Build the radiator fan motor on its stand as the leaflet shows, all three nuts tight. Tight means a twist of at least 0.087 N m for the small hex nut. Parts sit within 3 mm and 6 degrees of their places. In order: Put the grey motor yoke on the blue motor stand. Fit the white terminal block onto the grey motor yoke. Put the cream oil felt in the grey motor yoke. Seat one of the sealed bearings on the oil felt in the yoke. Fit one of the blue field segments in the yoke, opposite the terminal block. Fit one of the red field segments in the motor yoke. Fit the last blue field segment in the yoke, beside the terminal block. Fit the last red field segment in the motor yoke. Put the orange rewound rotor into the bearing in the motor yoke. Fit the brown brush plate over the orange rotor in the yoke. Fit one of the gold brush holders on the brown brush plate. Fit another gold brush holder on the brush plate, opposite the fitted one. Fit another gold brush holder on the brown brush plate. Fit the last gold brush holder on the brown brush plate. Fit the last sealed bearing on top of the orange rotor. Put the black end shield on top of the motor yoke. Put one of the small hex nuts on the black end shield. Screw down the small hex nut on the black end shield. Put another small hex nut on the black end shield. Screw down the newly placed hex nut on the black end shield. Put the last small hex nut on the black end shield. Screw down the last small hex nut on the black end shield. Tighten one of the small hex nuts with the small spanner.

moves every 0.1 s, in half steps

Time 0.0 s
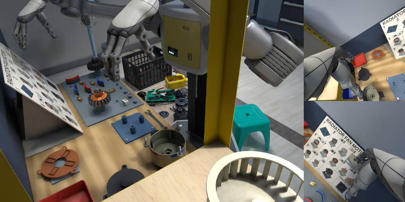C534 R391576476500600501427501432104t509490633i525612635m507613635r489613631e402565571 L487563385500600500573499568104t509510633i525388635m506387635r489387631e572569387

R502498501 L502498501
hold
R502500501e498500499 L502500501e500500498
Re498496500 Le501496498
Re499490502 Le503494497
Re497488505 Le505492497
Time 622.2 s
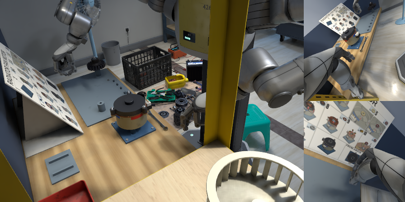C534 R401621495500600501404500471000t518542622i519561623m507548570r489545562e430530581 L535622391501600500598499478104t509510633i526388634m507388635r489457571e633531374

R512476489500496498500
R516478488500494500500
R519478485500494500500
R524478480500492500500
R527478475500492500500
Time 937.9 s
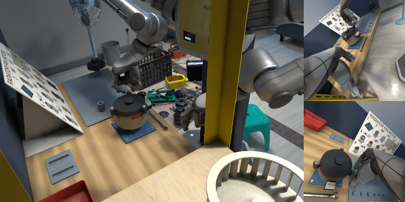C534 R474612433501600501403501477008t517534623i518568623m507547580r489543571e444516487 L536622391500600500598500478104t509510633i526388634m507388635r489457571e633531374

R499500502498466500500
R501498504498466500500
R501498504500466500500e486492526
R499498502500466500500e486494526
R499498502500466500500e483498529
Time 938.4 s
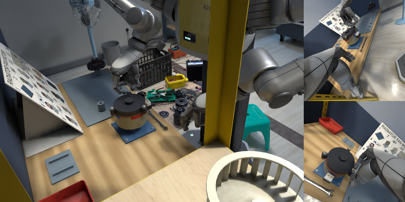C534 R474612433500600501416501446008t517534623i518568623m507547580r489543571e440515493 L536622391500600500598500478104t509510633i526388634m507388635r489457571e633531374

R499498502498466499500e481502530
R500498502498466499500
R500498502500468500500
R501500504500468500500
R499500502500468498500
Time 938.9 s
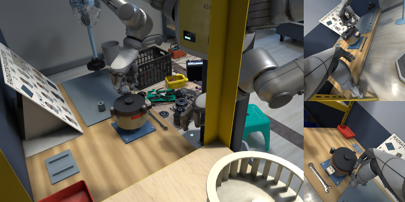C534 R474612432499600501437501423008t517534623i518568623m507547580r489543571e436515501 L536622391500600500598500478104t509510633i526388634m507388635r489457571e633531374

R499498502500470498500
R499498504498470499500
R501498504498472500500
R500498502500472500500
R500498502500472498500
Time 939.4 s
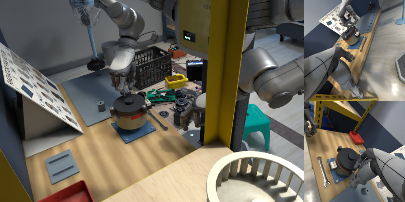C534 R474612432499600501461501408008t517534623i518568623m507547580r489543571e432516509 L536622391500600500598500478104t509510633i526388634m507388635r489457571e633531374

R500498502500478498500
hold
hold
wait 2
Rt501502499i500499500
Rt501506500i500496501
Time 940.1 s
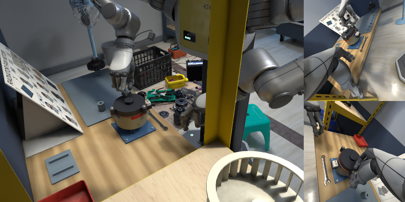C534 R475612432500600501470501405007t517534622i518568623m507547580r489543571e430516512 L536622391501600500598500478104t509510633i526388634m507388635r489457571e633531374

Ri500496500
Rt501505500i501495500
Rt501505500i501494500
Rt501505500
Rt500501500i500495500
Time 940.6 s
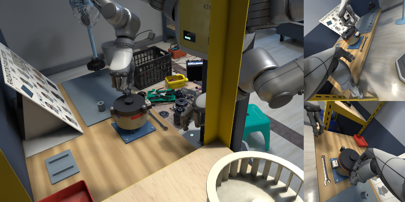C534 R475612432500600501470501405000t518541623i519561625m507547580r489543571e430516512 L536622391500600500598500478104t509510633i526388634m507388635r489457571e633531374

Rt500502499i500498499
Rt501505498i501495497m500500498r500500498
Rt501506498m500500496r500500497
Rr500500497
Rm500500497r500500497
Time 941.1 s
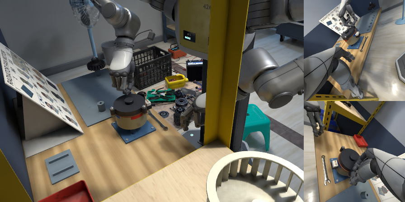C534 R475612432500600501470501405000t518541623i519561624m507547576r489543568e430516512 L536622391501600500598500478104t509510633i526388634m507388635r489457571e633531374

Rt501507498i501494497m500500497r500500497
Rm500500497r500500497
hold
Rm500500497r500501497
hold
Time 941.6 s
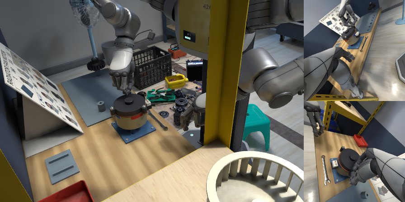C534 R475612432500600501470501405000t518541623i519561624m507547572r489544564e430516512 L536622391501600500598500478104t509510633i526388634m507388635r489457571e633531374

Rt501506497m500500497r500501497
R500500502500510500500m500500497r500501498
R500500502500522500500
R501500504500526500500e512496474
R501500504498528500500t501507498m500501499r500501499
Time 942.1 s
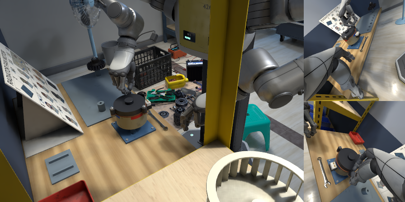C534 R474612432500600501456501410000t518541622i520560624m507547569r489545561e432516509 L536622391501600500598500478104t509510633i526388634m507388635r489457571e633531374

R501500504500530502500
R501500504500530502500
R500500502500530500500
R499500502500532500500
R499500502500534500500
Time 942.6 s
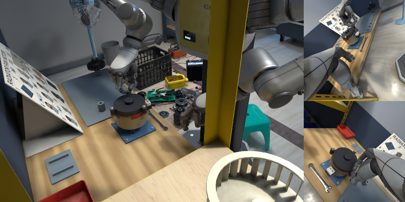C534 R474612432500600501431501427000t518541623i520561624m507548568r489546561e435515501 L536622391501600500598500478104t509510633i526388634m507388635r489457571e633531374

R501500504500534500500
R501500504500534502500
R500500502500534502500
R500500502500534500500e519500468
R499500504500534500500
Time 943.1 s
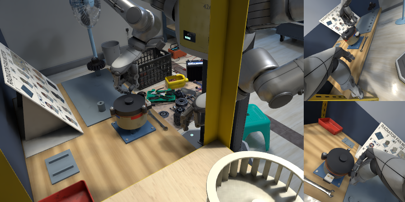C534 R474612433501600501412501453000t518541623i520561624m507548568r489546561e440515493 L536622391501600500598500478104t509510633i526388634m507388635r489457571e633531374

R499500504500534500500
R499500504500536500500t501506498i501495498
R499500502500536500500i501494497
R500500502500534500500
R501502504500534502500t501507497m500501500
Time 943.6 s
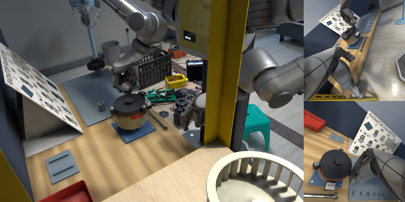C534 R474612433501600500401501485000t518541623i520560624m507548568r489546561e444517486 L536622391501600500598500478104t509510633i526388634m507388635r489457571e633531374

R501502504500536500500t501507497
R501500504500536500500
R501500504500534500500
R501500504500534500500
R500500502500534500500
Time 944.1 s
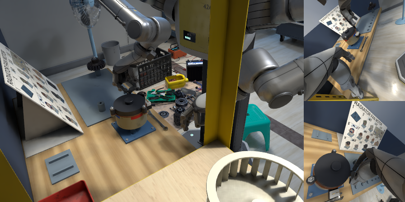C534 R474612433501600500402501518000t518541623i520561624m507549568r489546561e447520481 L536622391501600500598500478104t509510633i526388634m507388635r489457571e633531374

R499500502500534500500
R500500502500532500500
R500500502500532500500
R499500502500532500500e507510488
R499500502500532500500e506510490
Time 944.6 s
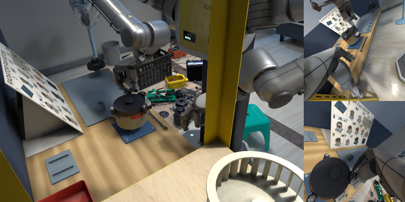C534 R474612433500600501412500548000t518541623i520560624m507549568r489546561e449522477 L536622391501600500598500478104t509510633i526388634m507388635r489457571e633531374

R500500502500530500500e502512491
R500500502500530498500
R500500502500528500500
R500500502500528500500
R500500502498526500500
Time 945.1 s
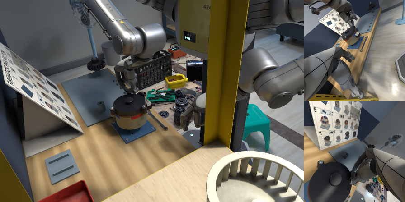C534 R474612433501600500429500570000t518541622i520560624m507549568r489546561e449525475 L536622391501600500598500478104t509510633i526388634m507388635r489457571e633531374

R500500502498516500500
hold
hold
Rt501504499i500497499
Rt500501500i500499500
Rt500499500i500501500
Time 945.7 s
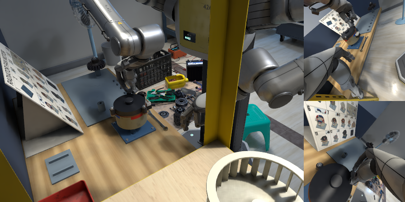C534 R474612433501600500432500573000t518541623i519561624m507549568r489546561e449526475 L536622391500600500598500478104t509510633i526388634m507388635r489457571e633531374

hold
Rt500498500i500502500
Rt500498500i500502500
Rt499495500i499505500
Rt499494500i499505500m500499505r500498505
Rm500499506r500499506
Rt500498500m500500506r500499506
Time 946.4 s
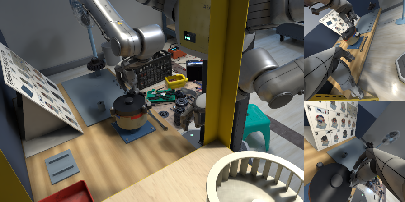C534 R474612433501600500432501573007t517535623i519567624m507548572r489545564e449526475 L536622391501600500598500478104t509510633i526388634m507388635r489457571e633531374

R499498504500494500500m500500506r500499506
R499498504500484500500m500499506
R501498504500476500500r500499503
R501498504500472500500
R499498502500472500500r500500501
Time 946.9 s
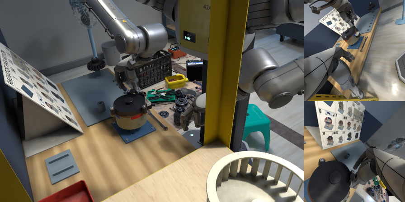C534 R474612433501600500421500561007t517534623i519568624m507547579r489543571e449525476 L536622391501600500598500478104t509510633i526388634m507388635r489457571e633531374

R499498502500470500500
R499500504500470500500
R501500504500470500500
R501498504498468500500
R501498504498468500500
